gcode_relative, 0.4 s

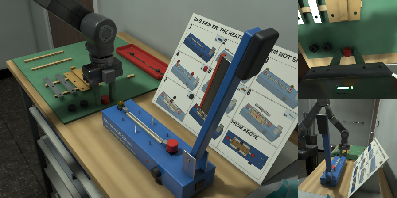R 47 525 26, 0 0 -100, -8 100 0, 40. Base. Camera 816 198 571, -70 45 -55, 53 85 1

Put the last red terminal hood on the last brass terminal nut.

G91 G1 X0.2 Y0.4 Z4.3 A0.0 B0.0 C0.0 S0.0
